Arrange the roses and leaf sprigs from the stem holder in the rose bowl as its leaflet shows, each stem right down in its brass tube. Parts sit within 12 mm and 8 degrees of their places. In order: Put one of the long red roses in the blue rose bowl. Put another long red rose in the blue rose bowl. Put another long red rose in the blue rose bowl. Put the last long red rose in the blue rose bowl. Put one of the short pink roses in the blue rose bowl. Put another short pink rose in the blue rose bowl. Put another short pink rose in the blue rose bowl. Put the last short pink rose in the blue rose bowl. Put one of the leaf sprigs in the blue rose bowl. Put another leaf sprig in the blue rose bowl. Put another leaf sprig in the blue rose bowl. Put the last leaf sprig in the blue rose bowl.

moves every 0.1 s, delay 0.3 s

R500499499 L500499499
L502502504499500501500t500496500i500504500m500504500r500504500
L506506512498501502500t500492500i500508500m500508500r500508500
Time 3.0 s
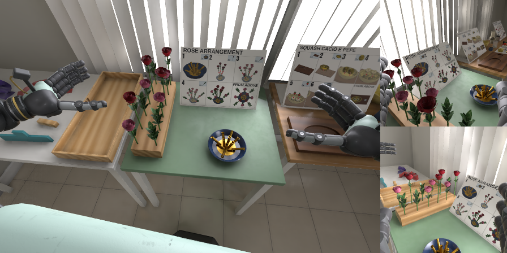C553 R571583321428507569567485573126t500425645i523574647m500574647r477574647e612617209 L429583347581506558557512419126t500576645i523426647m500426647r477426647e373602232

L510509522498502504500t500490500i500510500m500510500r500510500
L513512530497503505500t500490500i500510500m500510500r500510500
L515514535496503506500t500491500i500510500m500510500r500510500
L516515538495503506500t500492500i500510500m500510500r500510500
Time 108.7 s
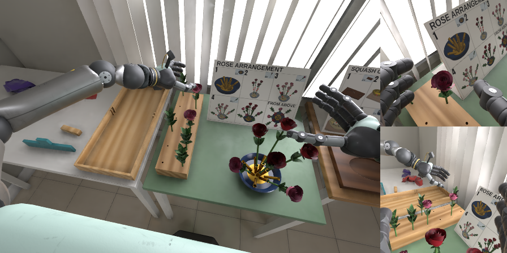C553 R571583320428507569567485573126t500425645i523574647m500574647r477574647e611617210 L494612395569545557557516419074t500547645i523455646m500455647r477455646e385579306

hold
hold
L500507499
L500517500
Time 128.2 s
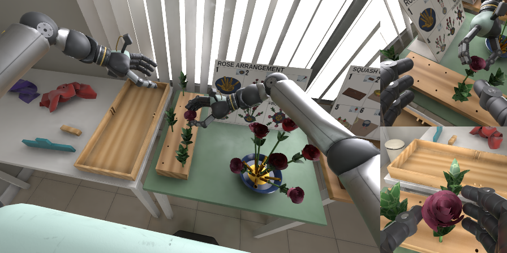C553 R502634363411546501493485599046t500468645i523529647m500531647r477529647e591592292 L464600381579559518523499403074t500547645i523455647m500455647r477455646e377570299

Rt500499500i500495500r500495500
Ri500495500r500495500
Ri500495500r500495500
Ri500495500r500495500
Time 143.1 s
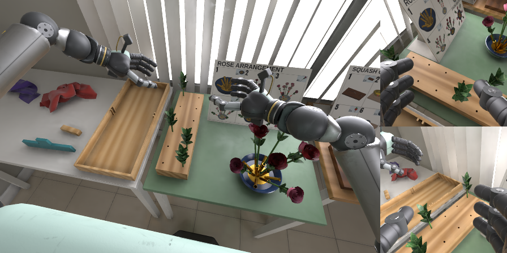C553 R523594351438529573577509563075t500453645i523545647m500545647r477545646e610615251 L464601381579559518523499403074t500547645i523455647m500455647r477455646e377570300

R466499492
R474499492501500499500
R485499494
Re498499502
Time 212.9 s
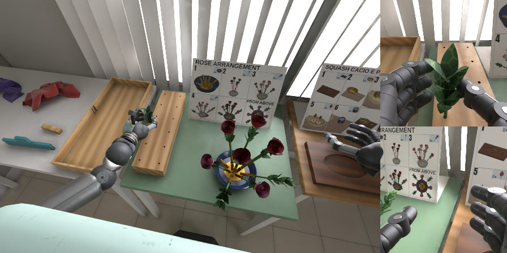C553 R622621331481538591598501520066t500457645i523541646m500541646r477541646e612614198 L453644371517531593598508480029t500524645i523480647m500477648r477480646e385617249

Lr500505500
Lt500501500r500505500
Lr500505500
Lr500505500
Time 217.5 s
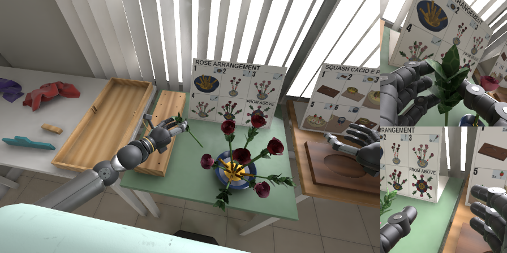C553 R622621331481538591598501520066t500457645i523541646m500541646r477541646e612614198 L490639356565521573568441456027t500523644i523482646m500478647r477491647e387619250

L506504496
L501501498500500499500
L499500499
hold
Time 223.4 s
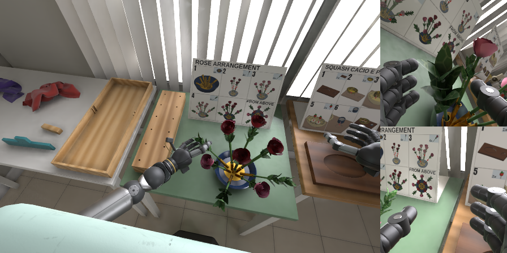C553 R622621331481538591598501520066t500457645i523541646m500541646r477541646e612614198 L510657345574513566552427456067t500544645i523460646m500458647r477460647e403629246

L484496485
L479495482501500501500
L474487490503499505500
L471479503505499511500
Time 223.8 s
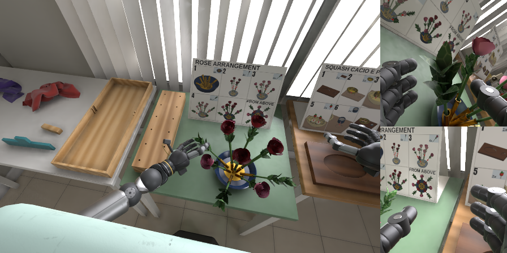C553 R622621331481538591598501520066t500457645i523541646m500541646r477541646e612614198 L506657342574513566552427456066t500543645i523460646m500459647r477460647e399627243

L468474515506499514500
L467471524506499516500
L469471530507499517500e474477526
L472473533507500516500
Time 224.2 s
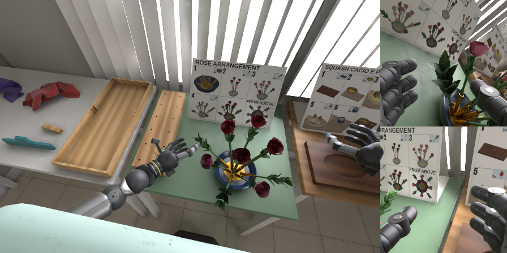C553 R622621331481538591598501520066t500457645i523541646m500541646r477541646e612614198 L494649342570519568563438453066t500543645i523460646m500459647r477459647e387619243

L474475535507500516500
L474475538508499517500
L474475537508499516500
L473474537507500516500
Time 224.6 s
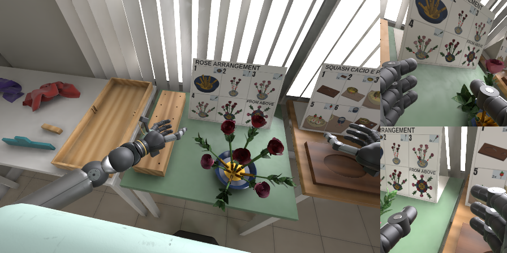C553 R622621331481538591598501520066t500457645i523541646m500541646r477541646e612614198 L481637357564529571576461448066t500543645i523460646m500459647r477459647e378609254

L474475534507500515500
L477477529506499513500
L481482522505499511500
L486486516504500508500
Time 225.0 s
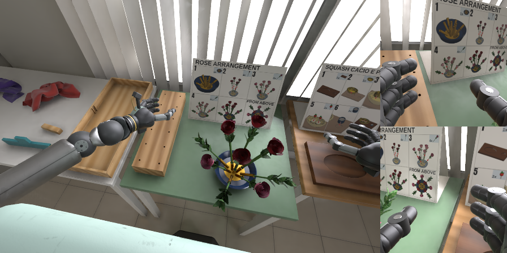C553 R622621331481538591598501520066t500457645i523541646m500541646r477541646e612614198 L470627373556535576583486446066t500543645i523460646m500459647r477459647e373601265

L492492509502500504500
hold
L499499499
hold
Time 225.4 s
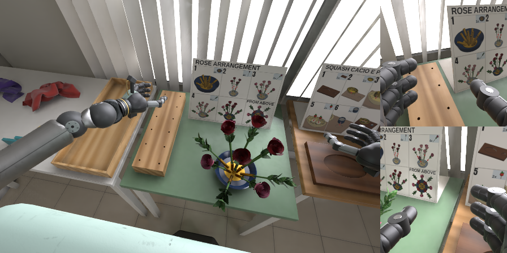C553 R622621331481538591598501520066t500457645i523541646m500541646r477541646e612614198 L463621381551537578584499446066t500543645i523460646m500459647r477459647e372597270

hold
hold
hold
hold
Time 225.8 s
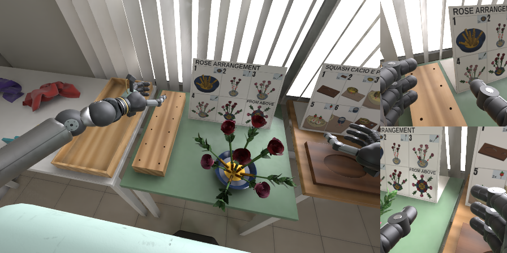C553 R622621331481538591598501520066t500457645i523541646m500541646r477541646e612614198 L463621381550537578584500446066t500543645i523460646m500459647r477459647e372597270

L500499499
hold
hold
hold
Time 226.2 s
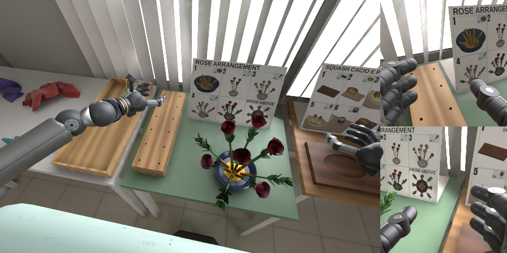C553 R622621331481538591598501520066t500457645i523541646m500541646r477541646e612614198 L463621381550537578584499446066t500543645i523460646m500459647r477459647e372597270

L500499499
done
